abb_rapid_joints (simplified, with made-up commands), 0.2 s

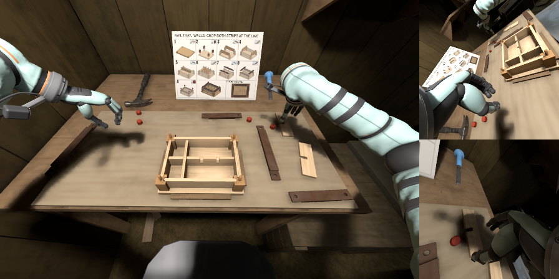R joints 67 56 -44 98 98 -143 150, 571 -294 95, 0 0 -100, 58 -81 0, 60, tips 13 3 105, 20 75 105, 6 75 105. L joints 41 69 1 114 131 -109 24, 443 281 181, -1 -1 -100, -57 82 0, 17, tips 13 -25 104, 20 -54 105, 6 -55 106. Torso joints 224. Base. Head 1 42. Camera 153 1 463, 63 1 -77, 1 -100 0
T_ROB_R: MoveAbsJ [67.3,55.5,-43.8,98.3,97.6,-143.1,150.3], v10, fine, tool0;
T_ROB_R: g_MoveTo 60.1;
T_ROB_R: Set_thumb [13.1,2.7,104.5];
T_ROB_R: Set_index [19.8,75.3,105.3];
T_ROB_R: Set_middle [5.6,75.4,105.0];
T_ROB_L: MoveAbsJ [40.9,69.0,0.7,114.4,131.1,-108.6,23.9], v10, fine, tool0;
T_ROB_L: g_MoveTo 17.3;
T_ROB_L: Set_thumb [12.9,-24.5,104.1];
T_ROB_L: Set_index [19.6,-54.4,105.0];
T_ROB_L: Set_middle [5.7,-54.5,105.6];
Set_torso [224.3];
Set_base [0.0,0.0,0.0];
Set_head [0.5,42.0];

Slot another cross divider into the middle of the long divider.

T_ROB_R: MoveAbsJ [72.5,55.0,-51.6,91.7,99.6,-141.7,158.0], v200, fine, tool0;
T_ROB_R: g_MoveTo 60.2;
T_ROB_R: Set_thumb [13.2,2.1,104.5];
T_ROB_R: Set_index [20.3,75.9,105.2];
T_ROB_R: Set_middle [5.5,75.9,105.0];
T_ROB_L: MoveAbsJ [41.1,69.1,0.6,114.4,131.3,-108.7,23.9], v10, fine, tool0;
T_ROB_L: g_MoveTo 17.9;
T_ROB_L: Set_thumb [13.1,-24.5,104.1];
Set_base [0.2,0.0,0.0];
Set_head [0.6,42.0];
